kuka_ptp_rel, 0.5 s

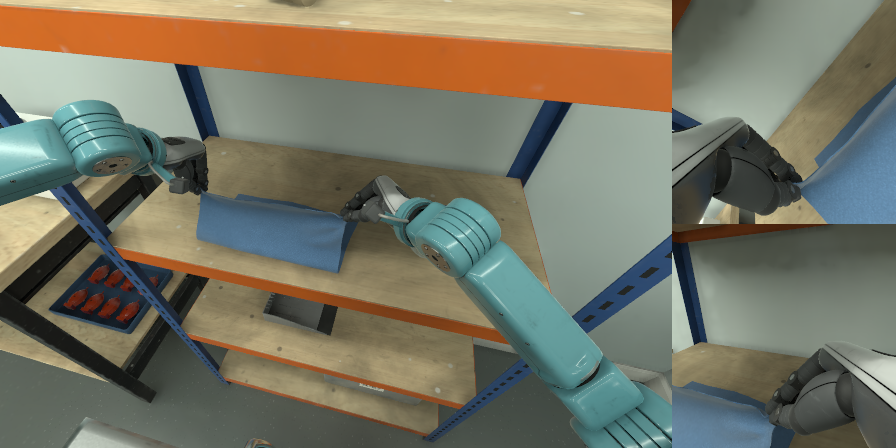R joints 42 11 -50 109 17 -65 75, 492 86 1070, 10 69 -71, 99 0 14, 0, tips 12 44 124, 21 47 124, 3 49 126. L joints 64 76 -63 119 45 -64 48, 495 378 1070, 13 14 -98, -99 0 -14, 0, tips 14 -42 124, 22 -50 126, 4 -41 122. Torso joints 387. Camera 122 19 1443, 67 16 -73, 24 -97 0

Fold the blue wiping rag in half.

R: PTP_REL {A1 0.06, A2 -0.01, A3 0.04, A4 -0.10, A5 0.10, A6 0.01, A7 -0.05}
L: PTP_REL {A1 -0.32, A2 -0.14, A3 0.39, A4 -0.16, A5 0.02, A6 -0.06, A7 -0.17}
